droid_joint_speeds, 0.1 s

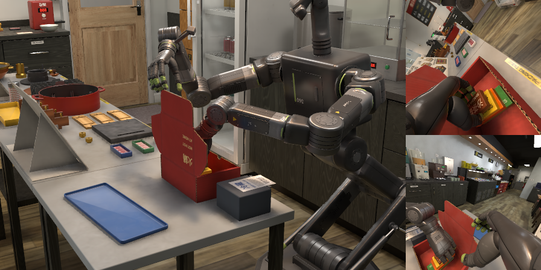R joints 77 30 -22 93 75 -87 24, 577 -125 1062, -3 53 -85, 88 41 23, 66, tips 15 6 125, 21 87 126, 4 87 125, -12 88 121, -27 90 109. L joints 86 25 -75 86 88 -60 -38, 561 -2 836, 22 0 -97, -1 100 0, 40, tips 16 -17 125, 21 -72 126, 4 -72 125, -12 -67 122, -28 -69 109. Torso joints 184. Base. Camera 1339 1355 1443, -48 -82 -31, -86 51 -1

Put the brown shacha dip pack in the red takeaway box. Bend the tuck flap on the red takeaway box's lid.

[0.25, -0.11, -0.05, -0.22, -0.25, -0.05, 0.68, 0.31, 0.000, 0.000, 0.000, 0.000, 0.000, 0.000, 0.000, 0.000, 0.000, 0.000, 0.000, 0.000, 0.000, 0.000, 0.000, 0.00, 0.00, 0.00, 0.00, 0.00, 0.00, 0.00, 0.74, 0.000, 0.000, 0.000, 0.000, 0.000, 0.000, 0.000, 0.000, 0.000, 0.000, 0.000, 0.000, 0.000, 0.000, 0.000, 0.000, 0.000, 0.000, 0.00]
